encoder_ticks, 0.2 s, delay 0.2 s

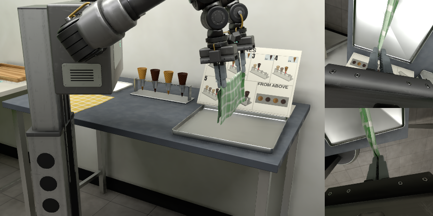R joints 123 12 -111 115 -70 15 127, 479 -111 1078, 16 -8 -98, 88 -44 18, 3. L joints 119 13 -117 92 -63 19 53, 588 105 1078, 16 -8 -98, -88 45 -18, 7. Torso joints 756. Base. Camera 276 -1214 1369, 1 95 -32, 100 -1 0
3445,2185,782,3358,1246,2221,3493,3,3398,2199,721,3090,1335,2267,2646,7,756,0,0,2048

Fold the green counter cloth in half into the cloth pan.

3384,2127,698,3172,1259,2129,3362,2,3318,2161,673,2896,1425,2227,2533,8,756,0,0,2048
